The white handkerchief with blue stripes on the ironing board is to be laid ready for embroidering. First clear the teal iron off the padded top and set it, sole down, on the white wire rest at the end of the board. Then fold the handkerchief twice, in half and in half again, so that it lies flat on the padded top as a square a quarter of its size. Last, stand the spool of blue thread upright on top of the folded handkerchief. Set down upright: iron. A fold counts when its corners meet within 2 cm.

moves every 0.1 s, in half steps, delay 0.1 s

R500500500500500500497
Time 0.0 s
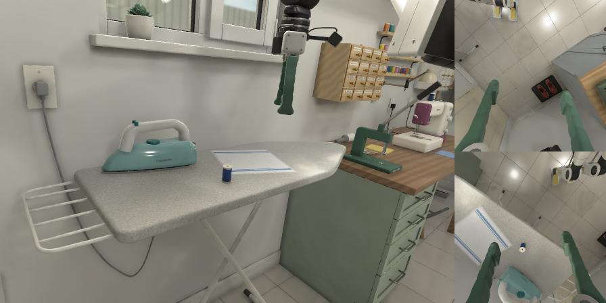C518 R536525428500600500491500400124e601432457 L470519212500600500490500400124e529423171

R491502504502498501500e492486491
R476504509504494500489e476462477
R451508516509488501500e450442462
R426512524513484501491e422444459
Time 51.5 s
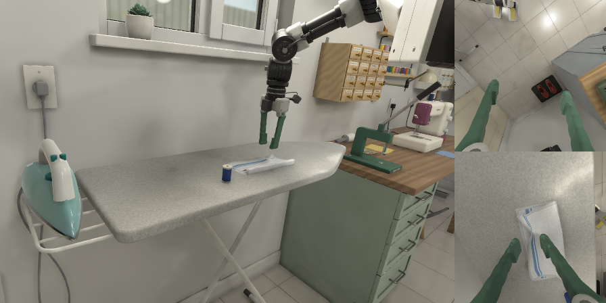C518 R542568497499600501558501419040e597450466 L470519212500600500490500400124e529422172

hold
hold
hold
R500500500
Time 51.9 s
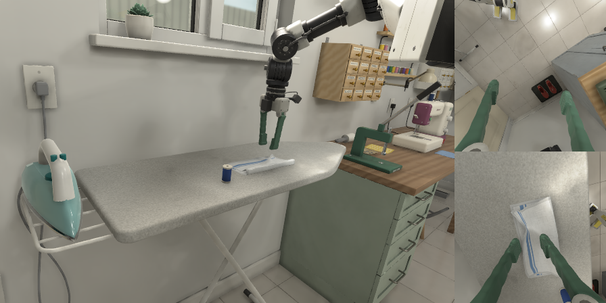C518 R541568494500600501558501419040e597449466 L470519212500600500491500400124e529422172

R500500500500502500497
R501502498500512500500
R501508498500526500490
R504512498503544499500
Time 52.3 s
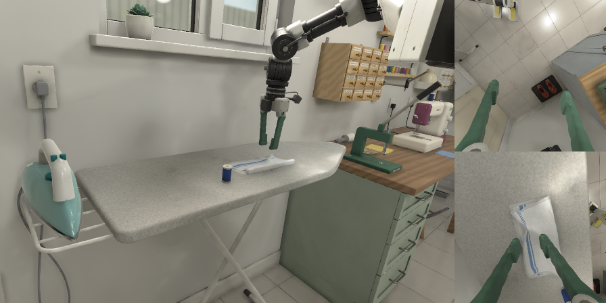C518 R542568494500600500555500416037e597450466 L470519212500600500490500400124e529422172

R505516499504556500493
R506516497504562500500
R505516496503562499493
R504516498504562500500
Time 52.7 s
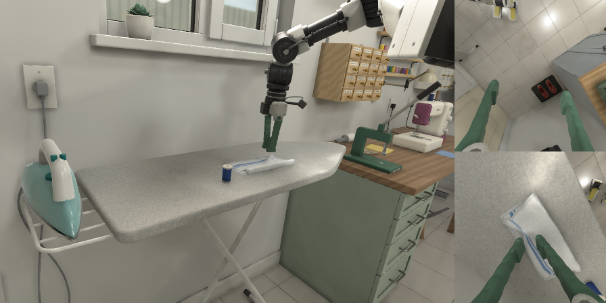C518 R542571493500600503519503402023e599453467 L470519212500600500490500400124e529422172

R505518499504560500497
R504520498502546501500
R504522498500528500500
R503524499500514500500
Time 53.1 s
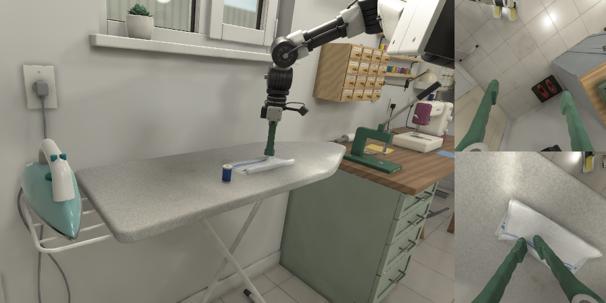C518 R543575493501600505481505402014e600458468 L470519212500600500490500400124e529422172

R502526501
R500522500
R500516500500498500512
R501506505
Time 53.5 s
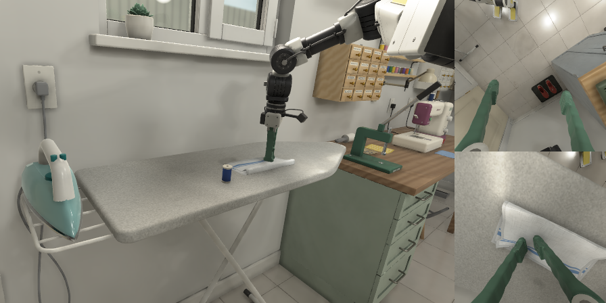C518 R544580493502600504472505404014e600462469 L470519212500600500490500400124e529422172

R503500511497500501523
R504498514
R504498514497500501513
R505498512
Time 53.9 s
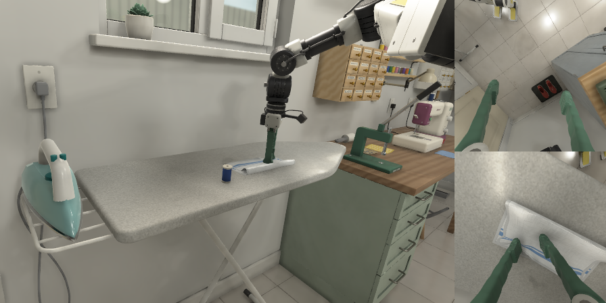C518 R544581494502600503472503404037e600462469 L470519212500600500490500400124e529422172

R505498512499500502516
R504500514
R504498514500500500515
R502500513
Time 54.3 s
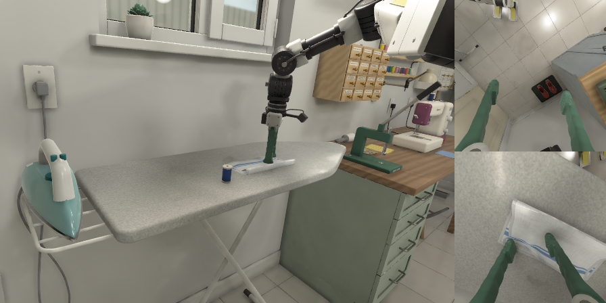C518 R545581497501600502472502404061e600462469 L470519212500600500490500400124e529422172

R502500513498500499516
R505502512
R505502512
R502500508
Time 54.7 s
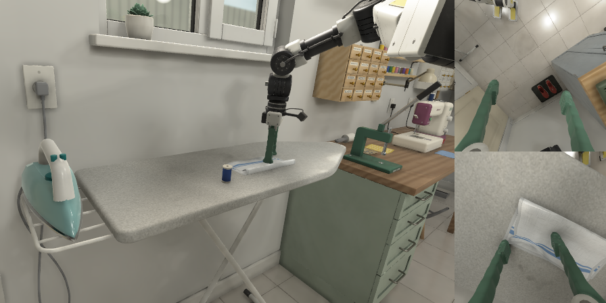C518 R546581500501600501472501404084e599463469 L470519212500600500490500400124e529422172

hold
hold
hold
R500492500
R500484500500500500487
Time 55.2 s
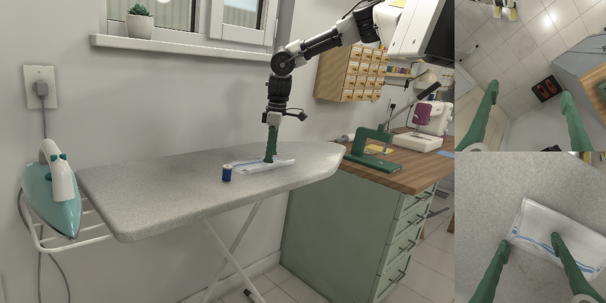C518 R546581501501600501472501404084e599463469 L470519212500600500491500400124e529422172

R500482496499494502500
R502484492501490503467
R503492490502484501500
R504500489500480500460
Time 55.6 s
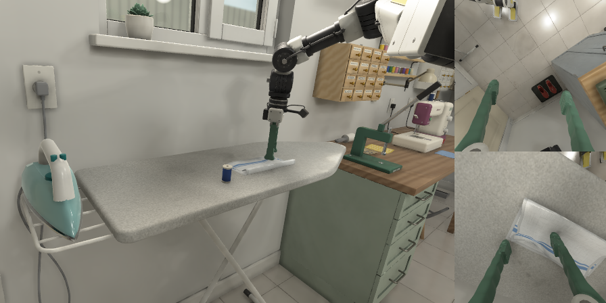C518 R546577500500600501476501403075e600459468 L470519212500600500490500400124e529422172

R504506489500480500468
R504506489500480500469
R504506489500482500500
R503508490502486501497
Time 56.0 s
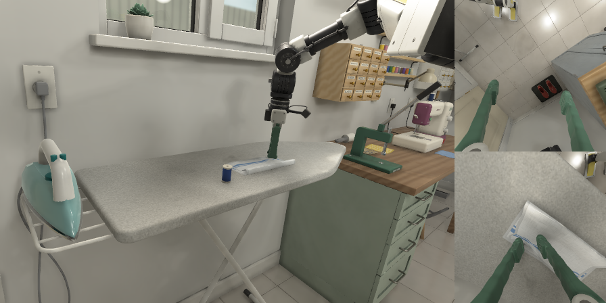C518 R547578498500600502489502401027e601457468 L470519212500600500490500400124e529422172

R500512496502492501500
R501516498
R502516501
R499512502500500500510
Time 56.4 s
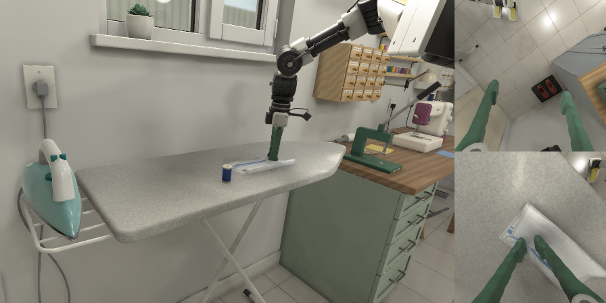C518 R547580496499600503497503400016e601457468 L470519212500600500490500400124e529422172

R500506504
R500502507498500499519
R501498510
R500498512497500501518
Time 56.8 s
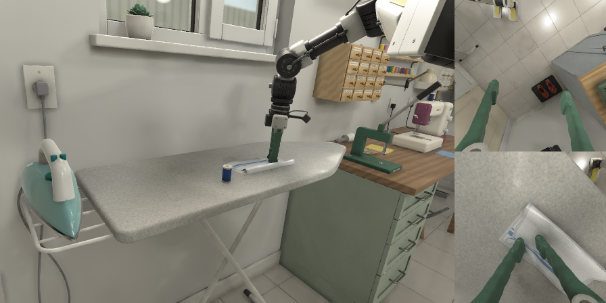C518 R548582497500600502498502400027e600459468 L470519212500600500490500400124e529422172

R499498513
R500498512500500500513
R500498512
R500500512500500500513
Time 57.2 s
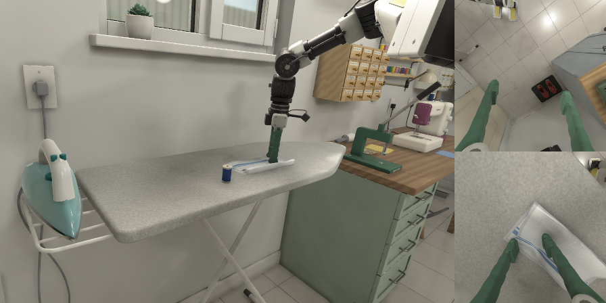C518 R548582500500600501498501400053e600460468 L470519212500600500490500400124e529422172

R500500512
R500500512500500500513
R500500512
R500502512500500500513
